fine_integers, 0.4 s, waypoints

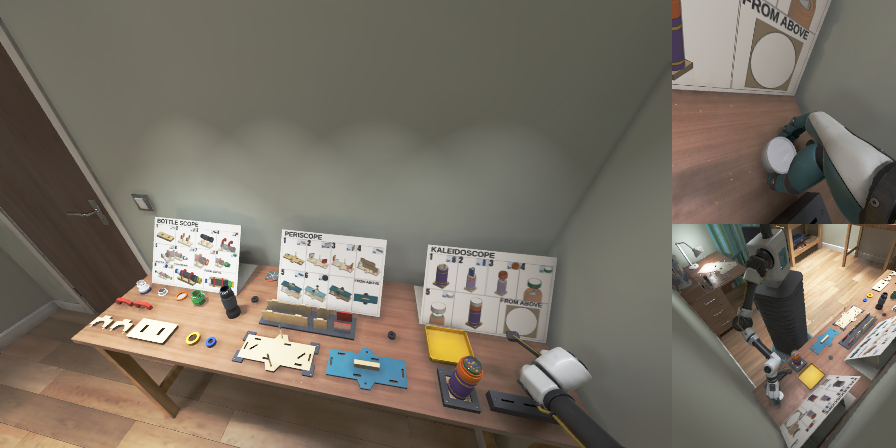R 297 -669 818, 0 0 -100, 41 -91 0, 54, tips 15 11 124, 24 80 125, 7 80 126, -10 40 66, -22 39 60. Base. Camera 78 -22 1573, 83 -15 -54, -18 -98 0
29656,-66866,81769,-30700,-6632,45,5394,1494,1130,12442,2364,8015,12534,659,8034,12567,-980,4008,6591,-2152,3926,5952,0,0,0

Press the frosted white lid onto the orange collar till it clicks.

29674,-66887,82882,-30703,-6624,64,3678,1587,2232,12348,2375,7436,12442,659,7382,12385,-987,4017,6557,-2141,3927,5898,23,2,2
